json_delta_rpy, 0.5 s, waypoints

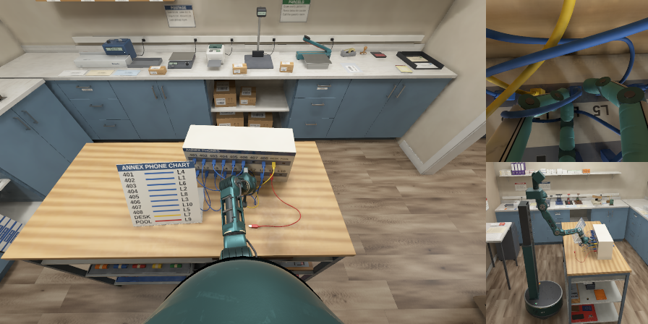R 648 -9 75, 81 2 -59, 31 84 45, 19, tips 0 -5 152, 29 16 153, -14 8 152. Base. Head 0 50. Camera 107 -1 827, 64 0 -77, 0 -100 0

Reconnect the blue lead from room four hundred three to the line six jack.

{"arm": {"position": {"x": 1.8, "y": 1.5, "z": -0.3}, "rotation": {"roll": 0.0, "pitch": -0.6, "yaw": 0.1}, "grip": 0.11, "thumb": {"thumb_x": 0.0, "thumb_y": -9.0, "thumb_z": 0.1}, "index": {"index_x": -11.6, "index_y": -6.6, "index_z": 0.2}, "middle": {"middle_x": 0.2, "middle_y": -0.1, "middle_z": 1.2}}, "base": {"forward": 0.1, "left": 0.0, "turn_left": 0.0}}
